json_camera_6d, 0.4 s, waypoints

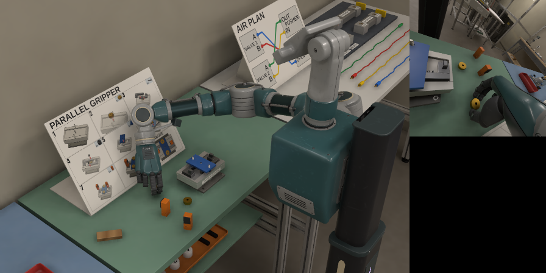R -153 153 1747, -1 81 58, 21 57 -79, 27, tips 15 26 124, 24 68 125, 6 67 125, -10 40 66, -22 39 60. Base. Camera 1162, 0 -81 -59
{"arm": {"position": [-0.153, 0.153, 1.747], "rotation": [0.977, -0.118, 0.178, 0.214, 0.571, -0.792], "gripper": 0.027, "thumb": [0.015, 0.026, 0.124], "index": [0.024, 0.068, 0.125], "middle": [0.006, 0.067, 0.125], "ring": [-0.010, 0.040, 0.066], "little": [-0.022, 0.039, 0.060]}, "base": [0.000, 0.000, 0.000]}

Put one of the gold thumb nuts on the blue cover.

{"arm": {"position": [-0.153, 0.153, 1.747], "rotation": [0.977, -0.118, 0.178, 0.214, 0.571, -0.792], "gripper": 0.018, "thumb": [0.015, 0.029, 0.124], "index": [0.024, 0.061, 0.125], "middle": [0.006, 0.064, 0.125], "ring": [-0.010, 0.040, 0.067], "little": [-0.021, 0.039, 0.060]}, "base": [0.000, 0.000, 0.000]}
